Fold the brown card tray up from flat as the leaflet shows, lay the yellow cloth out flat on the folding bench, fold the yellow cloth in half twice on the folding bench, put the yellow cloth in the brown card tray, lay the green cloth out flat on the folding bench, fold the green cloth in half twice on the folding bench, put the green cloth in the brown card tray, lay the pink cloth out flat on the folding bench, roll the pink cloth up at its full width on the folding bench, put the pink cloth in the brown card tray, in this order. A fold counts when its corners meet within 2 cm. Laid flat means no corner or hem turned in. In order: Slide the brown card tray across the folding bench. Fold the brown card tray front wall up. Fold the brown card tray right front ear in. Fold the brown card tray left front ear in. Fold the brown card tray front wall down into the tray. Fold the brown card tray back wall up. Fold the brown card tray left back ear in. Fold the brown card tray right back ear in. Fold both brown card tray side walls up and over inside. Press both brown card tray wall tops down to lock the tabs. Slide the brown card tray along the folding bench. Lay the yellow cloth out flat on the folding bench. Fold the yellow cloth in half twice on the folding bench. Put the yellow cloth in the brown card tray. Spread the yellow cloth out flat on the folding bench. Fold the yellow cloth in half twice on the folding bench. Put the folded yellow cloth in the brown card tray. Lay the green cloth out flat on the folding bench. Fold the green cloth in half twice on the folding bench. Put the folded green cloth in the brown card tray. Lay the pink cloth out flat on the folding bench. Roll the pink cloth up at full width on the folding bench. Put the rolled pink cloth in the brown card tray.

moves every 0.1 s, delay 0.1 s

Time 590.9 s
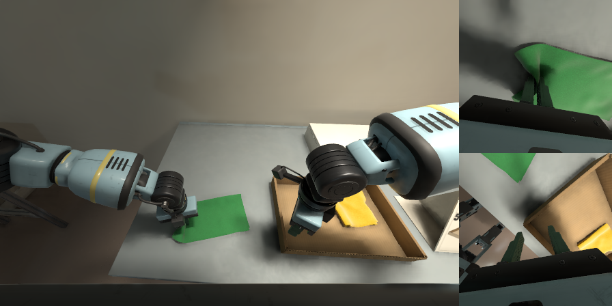C546 R544610293500600500550500586050e612522284 L462645306500600500598501521007e397551295 E500546

hold
L502497500500500501500
L504490500500501502500
L504485501500501502495
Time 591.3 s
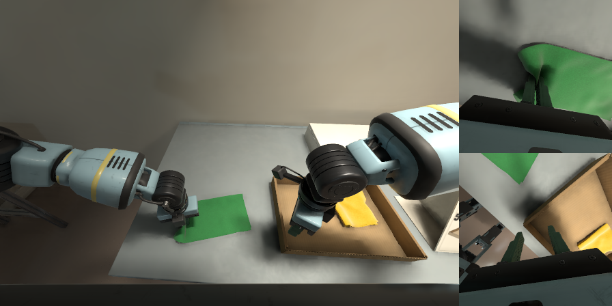C546 R544610293500600500550500586050e612522284 L463644305498600500598502520005e397550295 E500546

L504483501500500502500
L507484501500500503500
L512485502500500503500e516488507
L514485503499500503500
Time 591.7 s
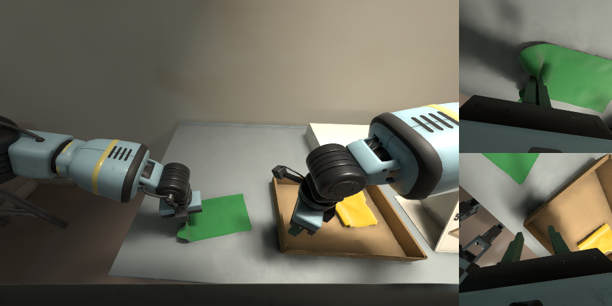C546 R544610293500600500550500586050e613522284 L465637306495600500598505520003e400546296 E500546

L514485503499500504500
L517490503500500504500
L521491504501500503500
L523493504500500503500
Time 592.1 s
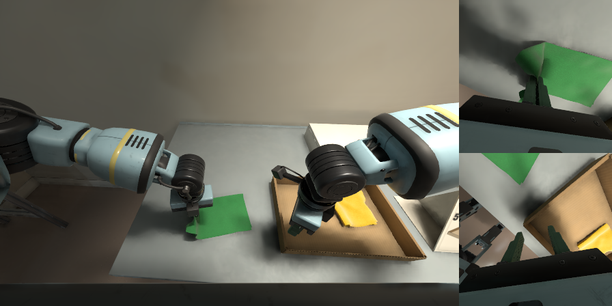C546 R544611293500600500550500586050e612522285 L473632308489599500597511520003e409543300 E500546

L523494504500500503500
L522499504500500503500
L520504504500500503500
L520506504500500504500
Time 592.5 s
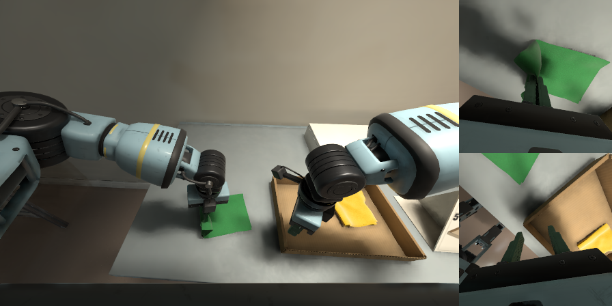C546 R543611293500600500550500586050e612522285 L482630310485599499597515520003e420542303 E500546

L520506504500501504500
L518509503500501503500
L514511503500500503500
L512511503501500503500
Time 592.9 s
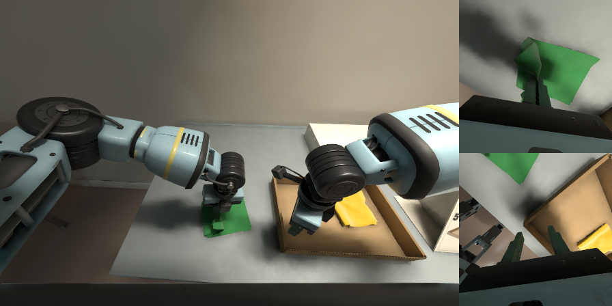C546 R543611293500600500550500586050e612522285 L491634311479598499596521519003e431546305 E500546

L511510502501500503500
L509510502500500502500
L506510501500500502500
L504510500
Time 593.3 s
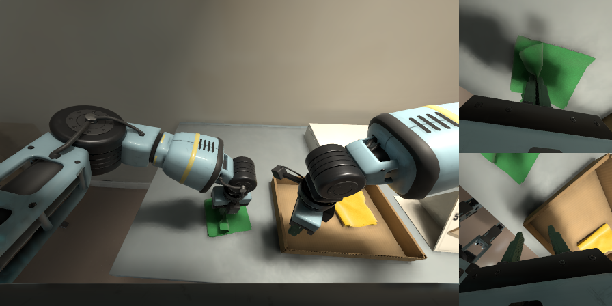C546 R543611293500600500550500586050e612522285 L495638312475597500595524519003e439550305 E500546

L504510501
L503506501
L501502500
hold
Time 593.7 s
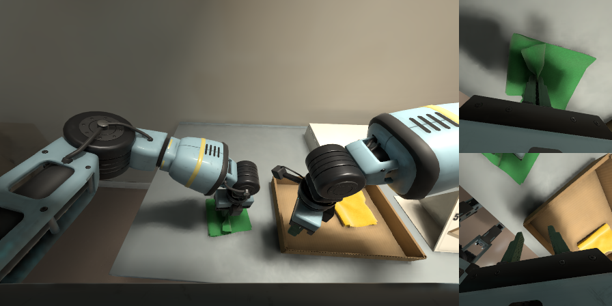C546 R543611293500600500550500586050e612522285 L497641312474597500595525519003e443552305 E500546

hold
L497492499500500499500
L494483499499500498500e488485502
L493480499499500497500
L493481499500501497500
